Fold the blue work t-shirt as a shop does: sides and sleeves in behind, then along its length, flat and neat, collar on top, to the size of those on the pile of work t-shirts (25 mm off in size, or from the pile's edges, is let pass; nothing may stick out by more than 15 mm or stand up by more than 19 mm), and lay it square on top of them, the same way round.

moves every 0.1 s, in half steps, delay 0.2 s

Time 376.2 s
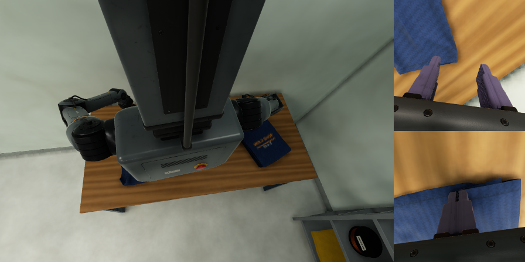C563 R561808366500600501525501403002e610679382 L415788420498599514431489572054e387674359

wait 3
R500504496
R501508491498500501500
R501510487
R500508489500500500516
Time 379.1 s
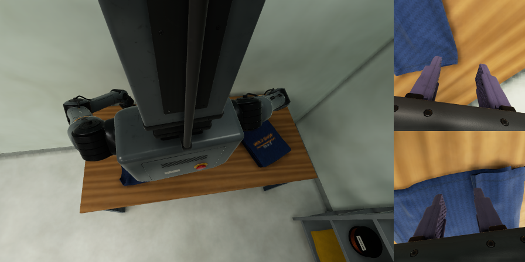C563 R558791375500600500525500403049e615669386 L416792421498599512430490571051e391676361

R481480564e484486528 L502516504497498499507
R482484566500500500505e480492525 L504514505
R482492561 L502514504498496501500
R482500557500500500505 L502516504
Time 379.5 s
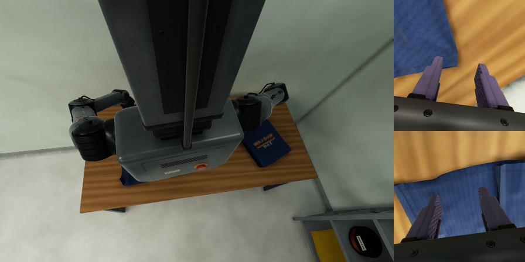C563 R554786389500600500525500403060e612666391 L417795422499599511429492570048e395678362

R483504554 L502516506499498498500
R483508554500500500505 L502514504497498499497
R483512554 L500514504498498501507
R486514551500500500503 L502514506500498500500
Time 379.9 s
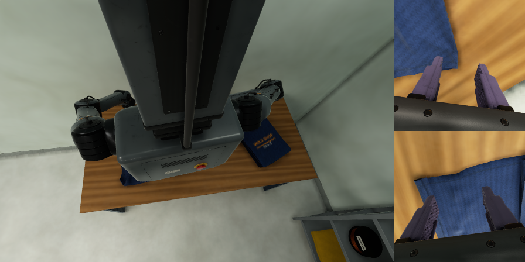C563 R550786402500600499525499403070e607667395 L417799423499600509427493568048e400680364

R487516547 L502512504498498501500
R487520547502500499504 L502512504498498501500
R488522544 L502510504499498498500
R487522538e466508516 L501510502
